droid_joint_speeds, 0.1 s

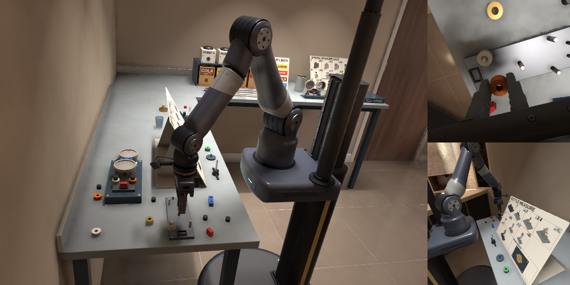R joints -30 45 95 0 40 30, 434 212 79, 0 0 -100, 0 -100 0, 25. Torso joints 593. Base. Camera 554 989 676, -22 -88 -43, -98 19 11

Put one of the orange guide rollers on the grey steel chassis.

[-0.16, 0.05, 0.13, 0.00, -0.18, 0.16, 0.86, 0.000, 0.000, 0.000, 0.00]
